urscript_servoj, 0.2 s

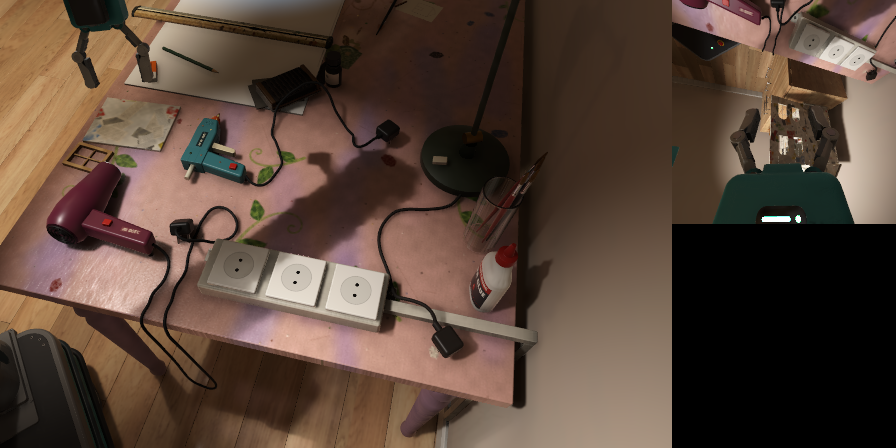R joints -101 115 115 -21 -103 120, -4 668 350, 39 -15 -91, 37 93 0, 54. Torso joints 787. Camera 538 642 761, -45 29 -85, 53 85 1
servoj([-1.7553, 0.115, 0.115, -0.3750, -1.7946, 2.0929])
rq_move(59)
set_torso([0.787])

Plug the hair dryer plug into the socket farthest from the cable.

servoj([-1.7869, 0.122, 0.122, -0.3840, -1.8294, 2.1427])
set_torso([0.786])
